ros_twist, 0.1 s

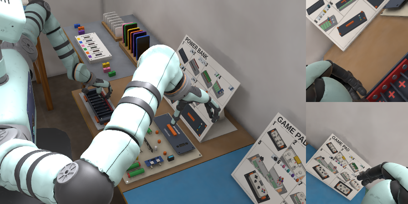R 477 -223 489, 0 0 -100, 100 0 0, 81, tips 13 -10 103, 18 89 104, 3 89 105. L 335 483 31, 8 2 -100, -97 -22 -8, 4, tips 13 -31 104, 18 -48 104, 4 -46 102. Base. Camera 217 -818 1064, 20 75 -63, 97 -24 2

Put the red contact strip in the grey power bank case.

right_twist: {linear: {x: 0.000, y: 0.000, z: 0.000}, angular: {x: 0.00, y: 0.00, z: 0.00}}
right_gripper: {position: 0.081}
right_thumb: {thumb_x: 0.000, thumb_y: 0.000, thumb_z: 0.000}
right_index: {index_x: 0.000, index_y: 0.000, index_z: 0.000}
right_middle: {middle_x: 0.000, middle_y: 0.000, middle_z: 0.000}
left_twist: {linear: {x: 0.006, y: -0.018, z: 0.034}, angular: {x: 0.00, y: 0.00, z: 0.00}}
left_gripper: {position: 0.013}
left_thumb: {thumb_x: 0.000, thumb_y: 0.040, thumb_z: 0.005}
left_index: {index_x: 0.004, index_y: -0.029, index_z: 0.005}
left_middle: {middle_x: -0.010, middle_y: -0.042, middle_z: 0.003}
cmd_vel: {linear: {x: 0.000, y: 0.000}, angular: {z: 0.00}}
